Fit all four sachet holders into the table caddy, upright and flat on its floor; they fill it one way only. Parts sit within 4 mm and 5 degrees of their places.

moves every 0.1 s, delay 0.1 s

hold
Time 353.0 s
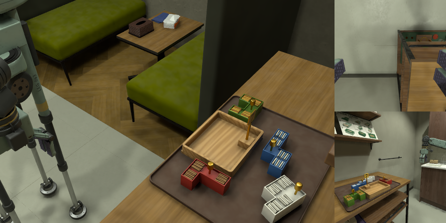C541 R423643366500600500563500577120e342615389

Re501505497
Re503512493
hold
hold
hold
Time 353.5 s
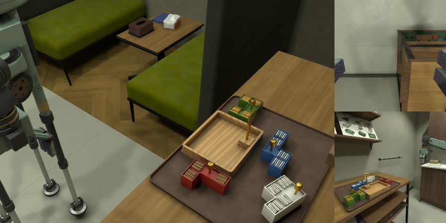C541 R423643366500600500563500577120e343618388

hold
B502502500
B505506500
B508512500
B511517500
B515522500
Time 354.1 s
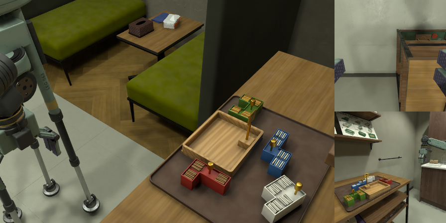C541 R427643367500600500563500577120e346618388

B518525500
B521529501
B523532501
B526536500
B528539500
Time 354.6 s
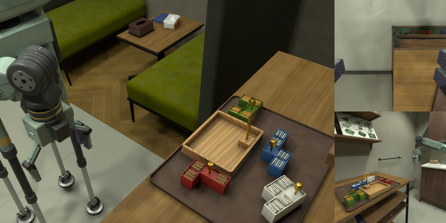C541 R446643373500600500563500578120e363618393

B529540500
B529541500
B530543501
B530543501
B530542500
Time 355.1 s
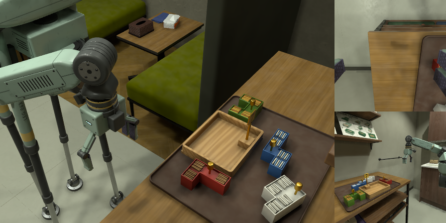C541 R473643380500600500563500578120e390618401

B530542500
B528540501
B526537501
B525534500
B523532500
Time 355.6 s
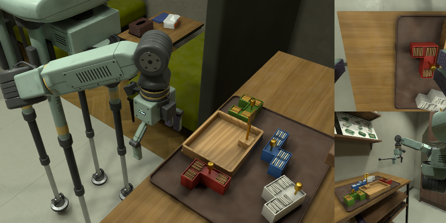C541 R499643388500600500563500578120e416617408

B520528500
B517524500
B514519500
B511515500
B508511500
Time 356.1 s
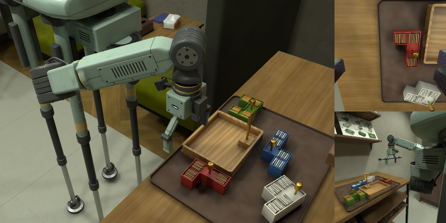C541 R515643392500600500563500578120e434617413

B504506500
hold
hold
hold
hold
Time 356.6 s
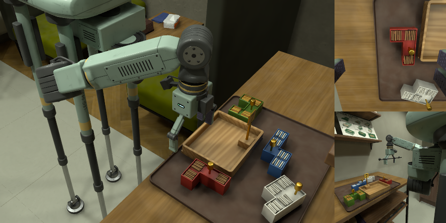C541 R518643393500600500563500578120e437617414

hold
R506499506498500497500
R513498513495500494500
R518497519492500491500
R522496522491500488500
R525495524490500487500
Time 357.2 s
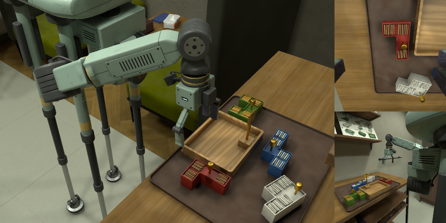C541 R523642398508599493563501578120e436618414

R526495526490500487500
R527495527490500486500
R525495527490500486500e497496503
R525495528490499486500e501499500
R524496527490499487500e510508492
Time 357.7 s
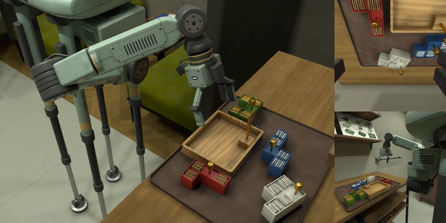C541 R537640412532591473563501577120e434617416

R523497524491500488500
R521496522492500489500
R516496517494500491500
R511498512495499493500
R506499506
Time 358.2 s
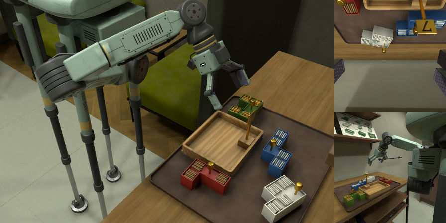C541 R549637424549577459564500577120e439616414

hold
hold
hold
hold
R505501510503501503493e519500493
R510502521506501507483e539499488
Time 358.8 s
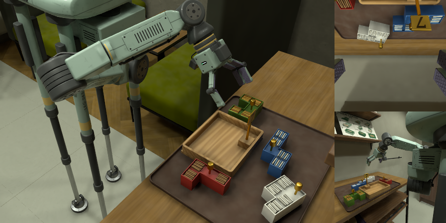C541 R550637426552574458563500578120e439615414

R516504530508500511500e553497487
R518506534509500512477e556491493
R519509538510500513500
R519511539510500513483
R518513536510500512500e552499502
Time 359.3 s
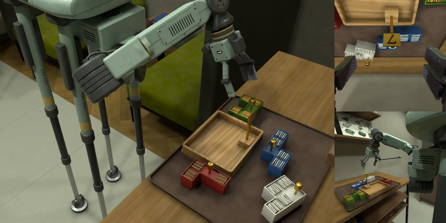C541 R558640442536588470564500577092e465611410

R517516533510500512484e552509499
R517518531510499511500
R516519530509499510487
R515523529508500510500
R514528526508500509489
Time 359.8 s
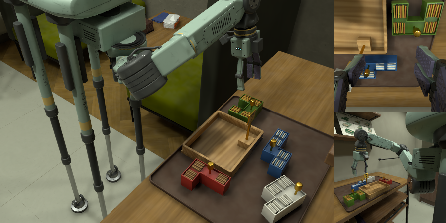C541 R568649460515598487563500578069e491611412

R513529521507500507500
R511529518506500506495
R508524513504500505500
R505517509503500503500
R502508505
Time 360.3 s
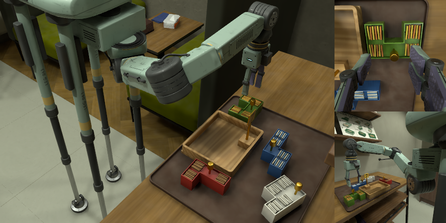C541 R574664471501600498563501577056e506618414

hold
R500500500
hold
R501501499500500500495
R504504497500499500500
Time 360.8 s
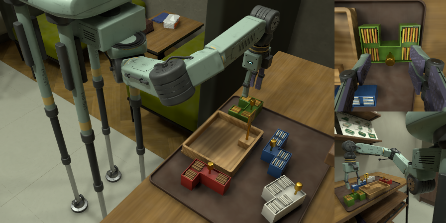C541 R575666472500600500563500577056e507619414

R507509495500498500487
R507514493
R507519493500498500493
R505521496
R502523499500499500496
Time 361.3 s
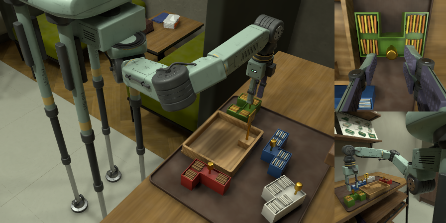C541 R578673469500600500561500579038e508622413

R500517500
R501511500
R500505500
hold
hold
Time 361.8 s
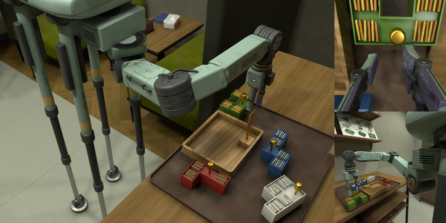C541 R579680469500600500561500580036e509626412

hold
R499500503500501500505
R496500507
R493500510
R491500511500500500497
R490500511
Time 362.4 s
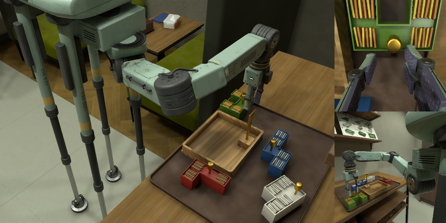C541 R577680472500600500561500579041e509626413

R490500510500500500495
R492500508
R494500505
hold
hold
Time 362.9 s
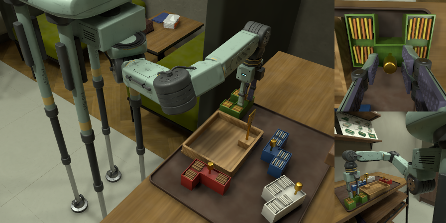C541 R572680477500600499561500579034e509625413

hold
R500500500501500500466
hold
R500500500500500500500
hold
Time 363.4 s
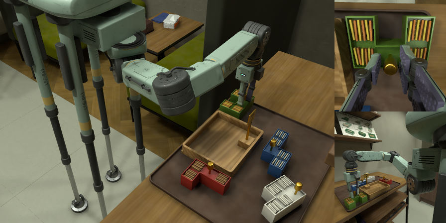C541 R572680477500600500561500579023e508625412

hold
hold
hold
hold
hold
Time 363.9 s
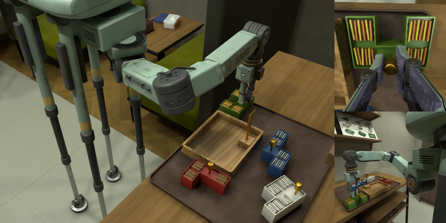C541 R572680477500600500561500579015e508625413

hold
R499491500
R499482499
R500476499
R500476499
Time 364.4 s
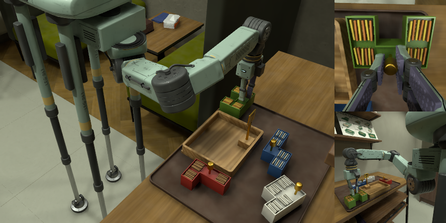C541 R572675477500600500561500579015e508623413

R499482499500501500500
R497489497500503500500
R495493495500506500500
R494494492500508500500
R492495489500511500500
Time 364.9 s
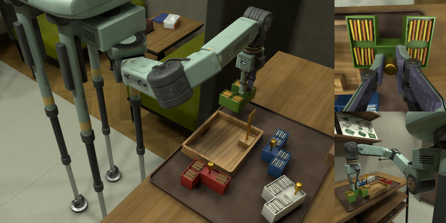C541 R570668475500600500566500575015e506620413

R490495486500513501500
R488495485500515501500
R487496484500516500500
R486497482500517500500
R486497480500518501500e480508491
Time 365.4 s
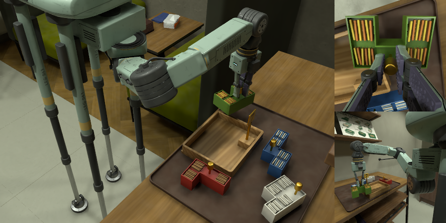C541 R564665467500600500584500554015e496617411

R486498479500519501500
R486499480500519500500
R486499482500517500500
R487499483500516500500
R488500483500515500500
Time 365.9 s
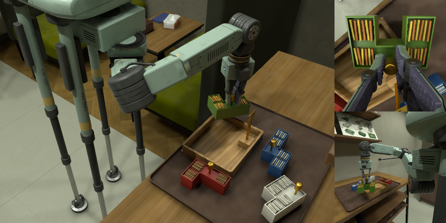C541 R556665456500600500597500523015e483619407

R488500483499515501500
R489499484500514501500
R489499484500514500500
R489500484500515500500
R489500484500515500500
